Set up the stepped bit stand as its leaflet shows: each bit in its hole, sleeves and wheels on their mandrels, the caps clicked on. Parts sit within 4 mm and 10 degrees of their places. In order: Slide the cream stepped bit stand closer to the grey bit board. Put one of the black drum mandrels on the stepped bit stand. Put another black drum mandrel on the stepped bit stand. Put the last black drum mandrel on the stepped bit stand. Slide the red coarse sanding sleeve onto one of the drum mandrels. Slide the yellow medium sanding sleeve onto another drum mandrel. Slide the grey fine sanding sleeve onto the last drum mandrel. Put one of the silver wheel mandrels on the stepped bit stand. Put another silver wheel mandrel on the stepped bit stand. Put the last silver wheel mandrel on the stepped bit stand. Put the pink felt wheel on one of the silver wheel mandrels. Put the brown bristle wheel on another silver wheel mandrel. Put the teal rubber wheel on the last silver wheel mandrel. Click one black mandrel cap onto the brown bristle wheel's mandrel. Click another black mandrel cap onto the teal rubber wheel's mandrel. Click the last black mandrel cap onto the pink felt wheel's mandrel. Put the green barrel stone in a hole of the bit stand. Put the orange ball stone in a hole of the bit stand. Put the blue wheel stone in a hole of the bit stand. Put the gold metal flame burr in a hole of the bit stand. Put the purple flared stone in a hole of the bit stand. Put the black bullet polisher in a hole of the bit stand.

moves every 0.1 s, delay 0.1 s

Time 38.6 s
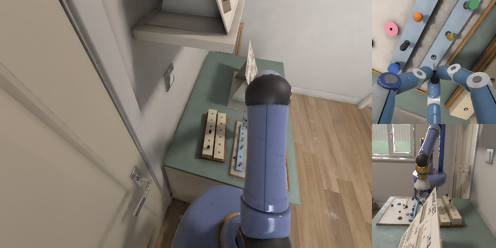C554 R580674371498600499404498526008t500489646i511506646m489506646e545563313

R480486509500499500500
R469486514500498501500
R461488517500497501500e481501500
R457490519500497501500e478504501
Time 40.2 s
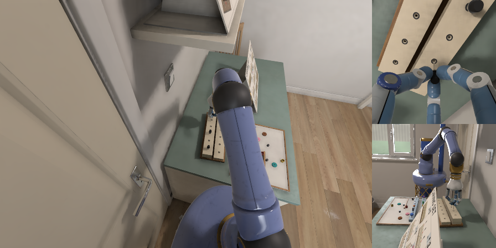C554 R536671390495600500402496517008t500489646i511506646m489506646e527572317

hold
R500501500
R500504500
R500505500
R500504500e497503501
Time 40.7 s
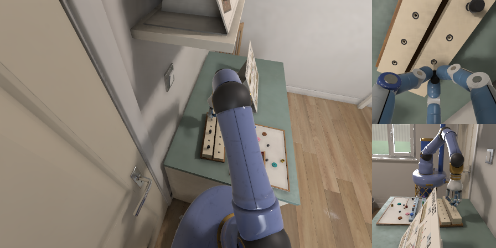C554 R536672390495600500402495517008t500489646i511506646m489506646e527572317

R500503500e496503501
R500503500
R501503499
R501504499
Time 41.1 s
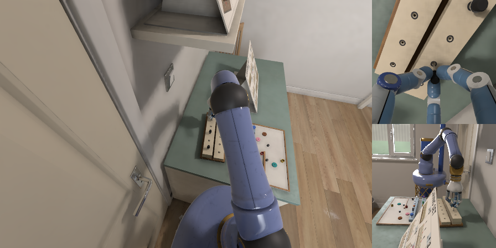C554 R536674390495600500402495517008t500489646i511506646m489506646e526573317

R500505500
R500505500
R500504500
R500504500i495497497m507497496
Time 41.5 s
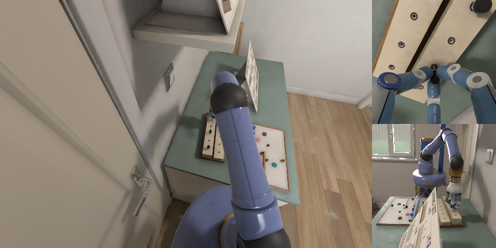C554 R536676390495600500402495517008t500489646i511506646m489506646e526574318

R500504500
hold
hold
Rt500503499i496498498m504498498
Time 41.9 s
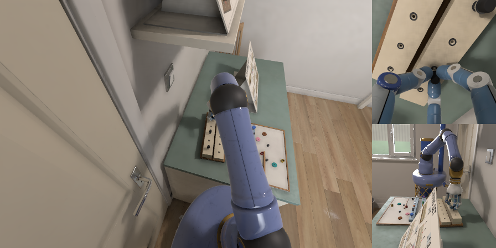C554 R536677390495600500402495517008t500489646i511506646m490506646e527575318

Rt500501499i498499499m501499499
Rt500499500i501500500m499500500
Rt500499500i501501500m499501500
Rt500498500i502501500m499501500
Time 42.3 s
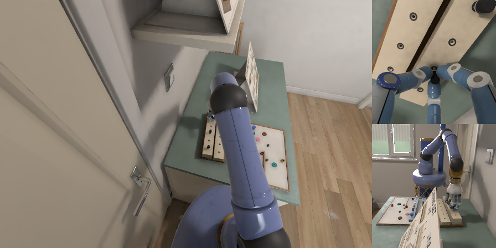C554 R536677390495600500402495517010t500488646i512506646m488507646e527575318

Rt500497500i502501500m498501500
Rt500493500i505503500m495503500
Rt500493500
Rm496502501
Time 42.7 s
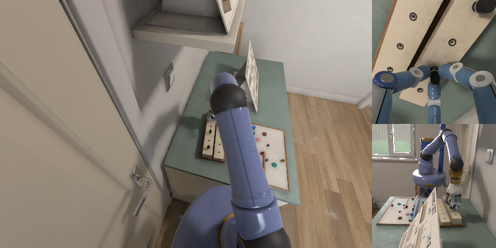C554 R536677390495600500402495517018t500483646i515508646m485509646e527575318

Rt500497501i502502501
R500498500
R500491499
R502485498500499500500
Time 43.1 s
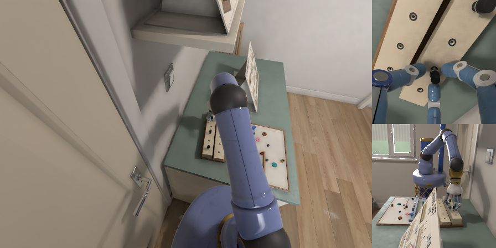C554 R536677389495600500402495517025t500479647i518510647m483510647e527574318

R511484491500497500500
R521486484500496500500t500504500i497498500m503498500
R530491477500495500500t500506500i495497500m505497500
R536497472500493499500t500506500
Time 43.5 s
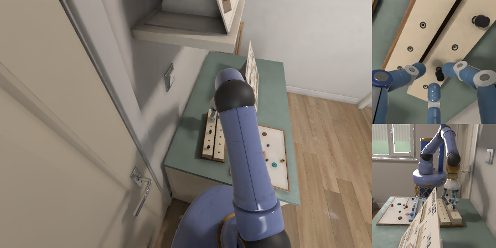C554 R542670385495600500401495513022t500481647i517510647m484509647e531566313

R540501469499492499500t500502499i498499499m502499499e516483489
R541504468499492499500t500505498i494497497m506497497e517486491
R540506469500492499500t500502500i498499500m502499500e519488492
R540506470500493499500t500502499i497498499m503498499e520490492
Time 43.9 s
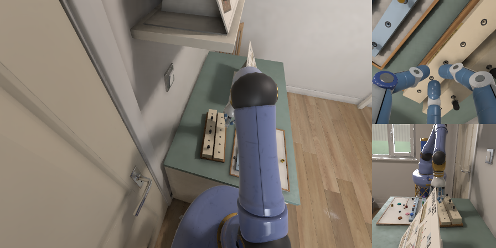C554 R560672371496600500400496501010t500487646i511507645m489507645e539559309

R540506469499493499500t500504499i495497498m505497498e522492493
R540507469499492499500t500499501i500500501m499500501e523493493
R541508469500492499500e524495494
R541508470500493499500e524496494
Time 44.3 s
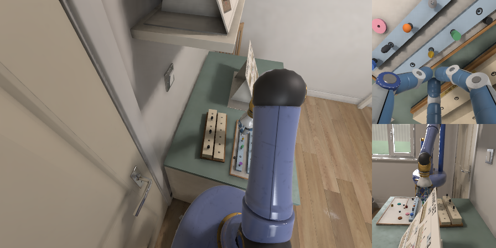C554 R578675357497600499401497489006t500488646i509505646m491505646e549555305

R540510470499493499500t500499500e525499495
R537513471499493500500e526502497
R530515476500494500500
R523516482500495499500
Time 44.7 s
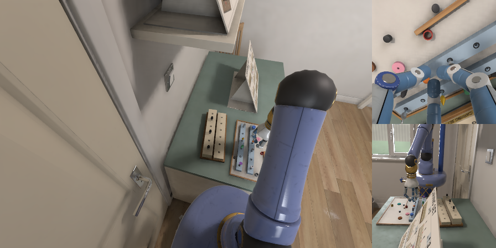C554 R594680344497600499402497478010t500487647i511506647m489506647e561556304

R514514490
R506511496
R502506498
hold
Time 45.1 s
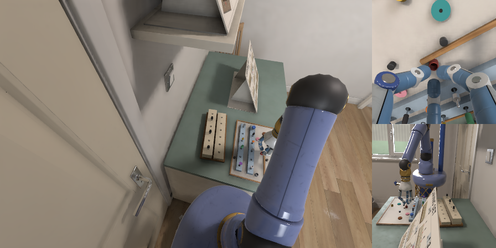C554 R600686340498600498403498475010t500487647i511506647m489506647e565558305

hold
hold
R500504501
R500507501
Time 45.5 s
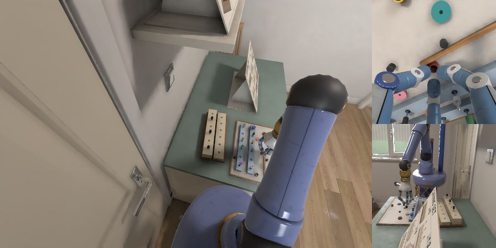C554 R600686340498600499403498475010t500487647i511506647m489506647e565558305

R500508500
R500507500
R500505500
R500504500
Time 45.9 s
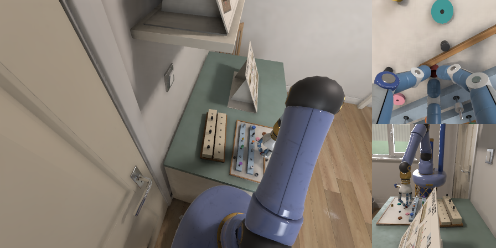C554 R600690340498600498403498475010t500487647i511506647m489506647e566560306

R500503500
R500502501
R499501503
R498501506
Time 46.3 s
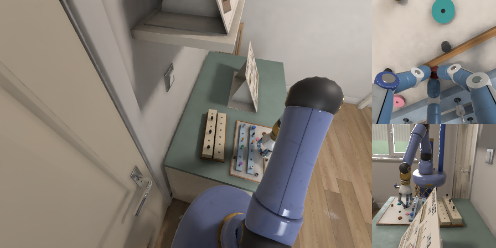C554 R600690341498600499403498475010t500487647i512507647m489506647e566561307

R500501511m500501500
R504500516
R507500517
R508500514
